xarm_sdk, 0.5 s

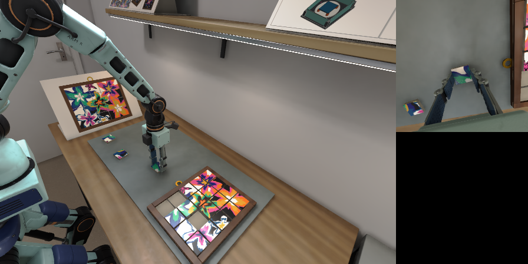R 465 -141 35, -1 -1 -100, 8 -100 1, 48. Base. Camera 163 -657 598, 59 58 -56, 72 -69 6
arm.set_servo_cartesian([464.9, -141.0, 34.9, 179.7, 0.3, 4.5])
arm.set_gripper_position(293)
base.move(0.0, 0.0, 0.0)

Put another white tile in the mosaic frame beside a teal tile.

arm.set_servo_cartesian([463.6, -144.2, 57.1, 179.7, 0.3, 6.0])
arm.set_gripper_position(240)
base.move(0.0, -0.2, 0.0)
